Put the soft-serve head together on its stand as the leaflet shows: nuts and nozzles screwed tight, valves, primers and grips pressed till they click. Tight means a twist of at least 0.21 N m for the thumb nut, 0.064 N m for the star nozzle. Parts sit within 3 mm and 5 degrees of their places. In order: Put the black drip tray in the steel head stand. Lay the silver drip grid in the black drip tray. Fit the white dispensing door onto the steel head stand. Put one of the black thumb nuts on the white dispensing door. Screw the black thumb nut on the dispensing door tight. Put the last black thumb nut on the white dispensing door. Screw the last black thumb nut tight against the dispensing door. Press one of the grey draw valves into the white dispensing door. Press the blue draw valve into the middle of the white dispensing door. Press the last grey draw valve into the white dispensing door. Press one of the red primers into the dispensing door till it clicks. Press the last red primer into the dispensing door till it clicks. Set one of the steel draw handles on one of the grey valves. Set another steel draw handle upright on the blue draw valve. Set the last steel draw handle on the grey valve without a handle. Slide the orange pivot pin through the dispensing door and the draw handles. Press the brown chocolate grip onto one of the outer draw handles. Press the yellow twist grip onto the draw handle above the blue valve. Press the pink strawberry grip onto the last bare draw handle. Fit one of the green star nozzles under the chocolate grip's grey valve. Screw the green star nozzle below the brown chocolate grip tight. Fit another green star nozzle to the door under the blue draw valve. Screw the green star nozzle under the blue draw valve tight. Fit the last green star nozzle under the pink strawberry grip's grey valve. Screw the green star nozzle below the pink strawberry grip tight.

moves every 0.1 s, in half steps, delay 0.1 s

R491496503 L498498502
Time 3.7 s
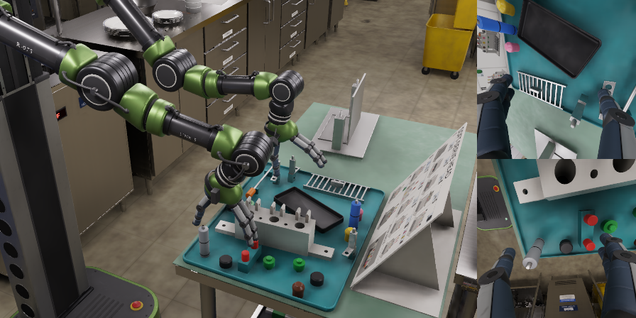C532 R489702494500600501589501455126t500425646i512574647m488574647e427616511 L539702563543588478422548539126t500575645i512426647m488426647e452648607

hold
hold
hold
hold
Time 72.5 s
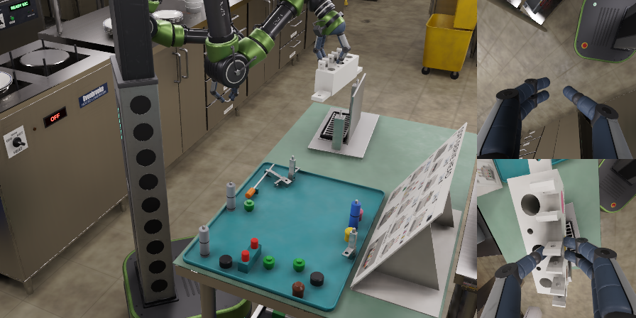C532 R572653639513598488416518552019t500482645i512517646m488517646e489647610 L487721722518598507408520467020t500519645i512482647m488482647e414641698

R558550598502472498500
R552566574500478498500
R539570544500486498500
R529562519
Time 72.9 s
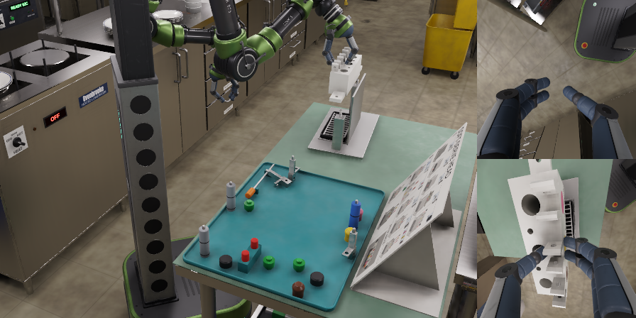C532 R582663655515598490409517538019t500482645i512517646m488517646e496645617 L487721723518598507408520467020t500519645i512482647m488482647e414641697

R515538505
R506516501
hold
hold
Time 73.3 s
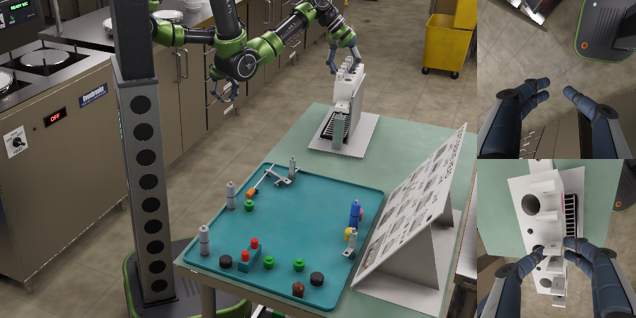C532 R585670657515598491409518537019t500482645i512517646m488517646e496645617 L487721722519598507408520467020t500519645i512482647m488482647e414641697

hold
R498494500500500498500
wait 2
R496492497500500498500
hold
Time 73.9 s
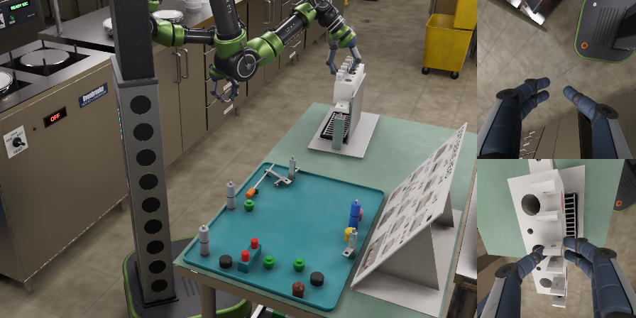C532 R585670657516598491409518537019t500482645i512517646m488517646e496645617 L487721723519598507408520467020t500519645i512482647m488482647e414641697

hold
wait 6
R496492497
R497488495
R497490495
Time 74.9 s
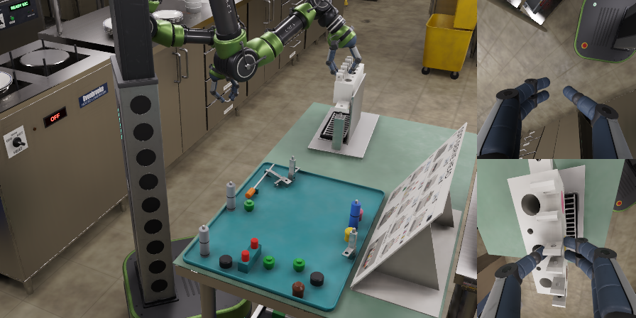C532 R585670657516598491409518537019t500482645i512517646m488517646e496645617 L487721723519598507408520467020t500519645i512482647m488482647e414641697

R498494498
R498502500t500521491i500483494m500482493
R498506500
R496506499
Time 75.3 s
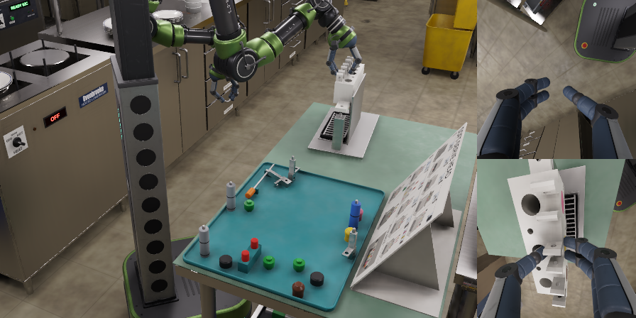C532 R585670656516598491409518537019t500482645i512517646m488517646e496645617 L487721722519598507408520467020t500519645i512482647m488482647e414641697

R496508499
R496508499
R498492500
hold
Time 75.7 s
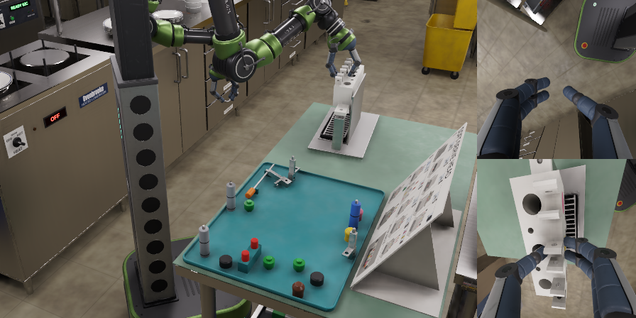C532 R585672656516598491409518537018t500482645i512518647m488517646e495645616 L486721722519598507408520467020t500519645i512482647m488482647e414641697

hold
hold
hold
hold
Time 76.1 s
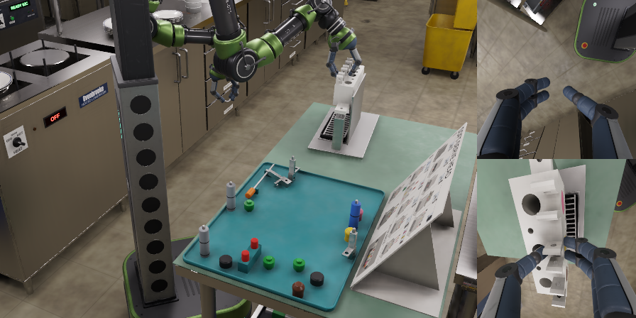C532 R585671656516598491409518537019t500482645i512517647m488517646e495645616 L487721723518598507407520467020t500519645i512482647m488482647e414641697

hold
R496494497
R497494495498498500500
R499494496
hold
